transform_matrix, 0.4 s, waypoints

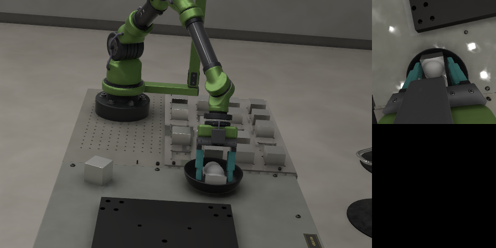R 478 254 37, 42 0 -91, 0 -100 0, 64. Camera 1815 90 733, -92 6 -39, 3 100 8
matrix: 0.907 -0.003 0.420 0.478 -0.003 -1.000 0.000 0.254 0.420 -0.002 -0.907 0.037; gripper: 0.064

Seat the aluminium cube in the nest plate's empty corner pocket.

matrix: 0.912 -0.020 0.409 0.472 -0.019 -1.000 -0.007 0.252 0.409 -0.002 -0.913 0.065
